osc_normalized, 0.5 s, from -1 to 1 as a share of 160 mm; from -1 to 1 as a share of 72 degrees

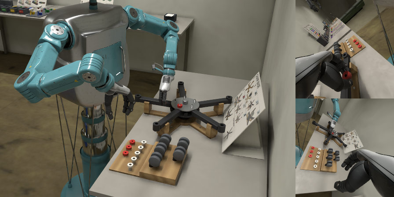R 473 -345 370, 0 0 -100, 26 97 0, 46, tips 15 16 125, 23 77 125, 6 77 126. L 321 184 143, -1 -1 -100, -45 89 0, 20, tips 15 -28 124, 24 -62 125, 6 -64 125. Base. Camera 1126 -1109 941, -51 73 -46, 81 58 2

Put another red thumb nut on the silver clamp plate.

[0.000, 0.000, 0.000, 0.000, 0.000, 0.000, 0.04, 0.000, 0.000, 0.000, 0.000, 0.000, 0.000, 0.000, 0.000, 0.000, -0.003, 0.555, 0.055, -0.008, 0.004, -0.153, 0.90, 0.000, 0.000, 0.000, 0.000, 0.000, 0.000, 0.000, 0.000, 0.000, -0.001, 0.002, 0.000]
